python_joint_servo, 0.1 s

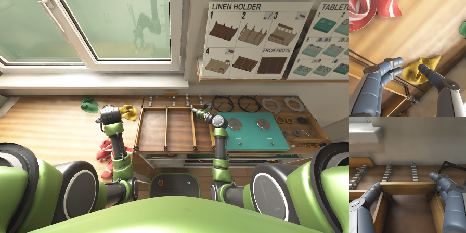R joints 6 -6 111 53 -61 47, 617 -186 864, 91 -1 -42, 3 -100 8, 101, tips 0 -61 145, 12 53 147, -12 63 146. L joints 12 -4 133 -23 -78 -159, 475 362 902, 20 17 -97, 75 61 26, 32, tips 0 31 146, 12 -18 147, -12 -18 146. Torso joints 547. Base. Head 0 58. Camera 101 0 1539, 53 0 -85, 0 -100 0
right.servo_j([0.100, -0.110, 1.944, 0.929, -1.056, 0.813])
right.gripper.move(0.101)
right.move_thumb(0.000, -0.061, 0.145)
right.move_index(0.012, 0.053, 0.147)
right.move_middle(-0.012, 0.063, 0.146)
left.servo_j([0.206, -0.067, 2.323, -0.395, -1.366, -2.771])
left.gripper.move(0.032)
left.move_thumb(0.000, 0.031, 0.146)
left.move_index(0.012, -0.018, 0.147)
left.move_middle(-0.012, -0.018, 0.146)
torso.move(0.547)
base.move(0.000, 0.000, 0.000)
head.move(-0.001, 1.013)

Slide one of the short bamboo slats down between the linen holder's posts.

right.gripper.move(0.086)
right.move_thumb(0.000, -0.057, 0.146)
right.move_index(0.012, 0.054, 0.147)
right.move_middle(-0.012, 0.055, 0.147)
left.move_index(0.012, -0.019, 0.147)
left.move_middle(-0.012, -0.018, 0.147)
